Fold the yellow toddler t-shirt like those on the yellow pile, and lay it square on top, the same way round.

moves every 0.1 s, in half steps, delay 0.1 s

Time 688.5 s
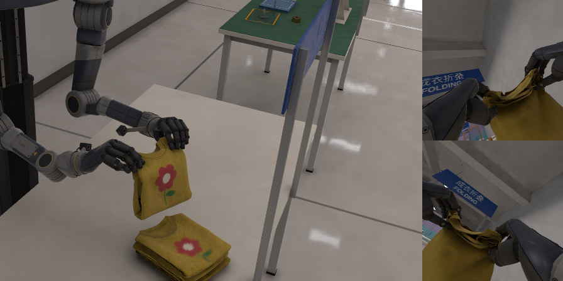C530 R475694548593527475526404493004t516540623i522559626m504559626r488552622l472554609e364716610 L496694572539528412489596526004t517458623i521439626m505440625r487445622l472444609e416716671

hold
hold
hold
hold
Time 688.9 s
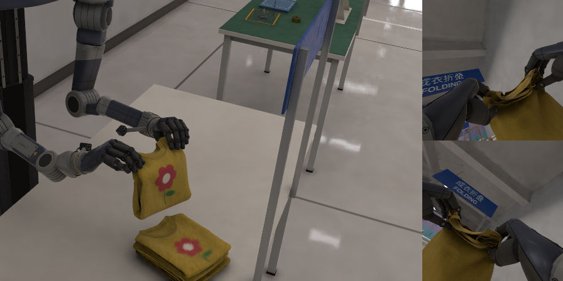C530 R475694548593527475526404493004t516540623i522559626m504559626r488552622l472554609e364716610 L496694572539528412489596526004t517458623i521439626m505440625r487445622l472444609e416716671

hold
hold
hold
hold
hold
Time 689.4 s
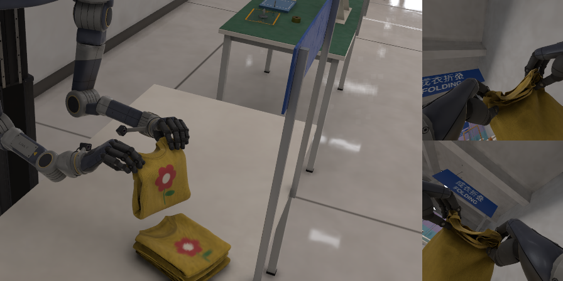C530 R475694548593527475526404493004t516540623i522559626m504559626r488552622l472554609e364716610 L496694572539528412489596526004t517458623i521439626m505440625r487445622l472444609e416716671

hold
hold
hold
hold
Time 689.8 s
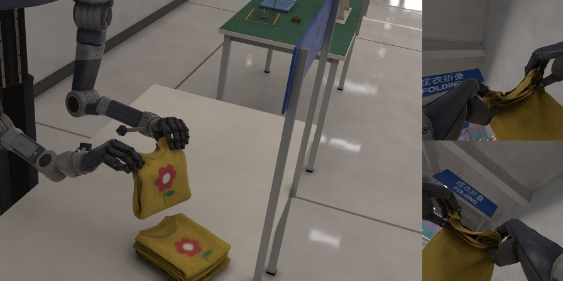C530 R475694548593527475526404493004t516540623i522559626m504559626r488552622l472554609e364716610 L496694572539528412489596526004t517458623i521439626m505440625r487445622l472444609e416716671

hold
hold
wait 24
R503498497 L503498497
R509498495 L509498495
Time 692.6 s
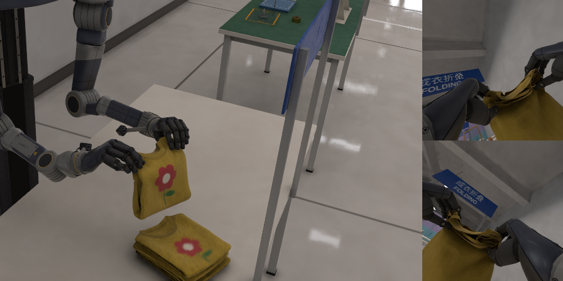C530 R475694548593527475526404493004t516540623i522559626m504559626r488552622l472554609e365716610 L496694572539528412489596526004t517458623i521439626m505440625r487445622l472444609e416716671

R512500492 L513500491
R515502489 L515500489
R516500488 L515500486
R517500486 L517500486
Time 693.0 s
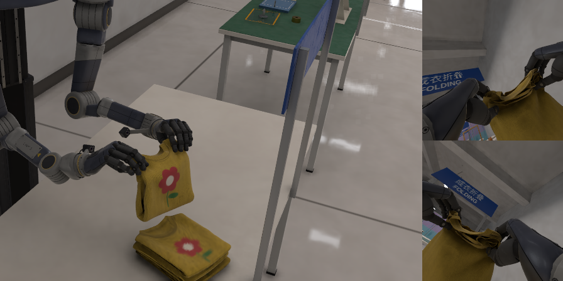C530 R479694545593527475526404493004t516540623i522559626m504559626r488552622l472554609e371714611 L499694570539528412489596526004t517458623i521439626m505440625r487445622l472444609e417715664

R519500485 L520500487501500501500
R520500484501500501500 L522502485
R522502482 L522502482
R525502482 L523502481
